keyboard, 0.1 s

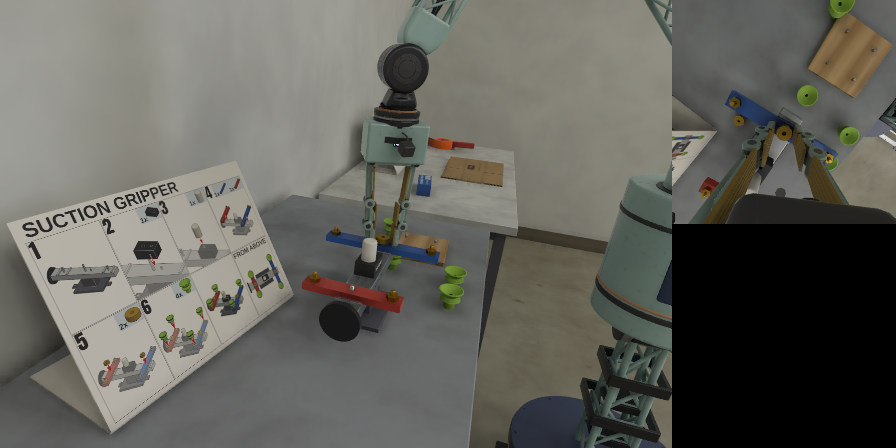R 126 377 878, 0 100 0, 100 0 7, 38. Base. Camera 500, 2 38 92, 100 -6 0

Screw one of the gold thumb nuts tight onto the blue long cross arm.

> q9
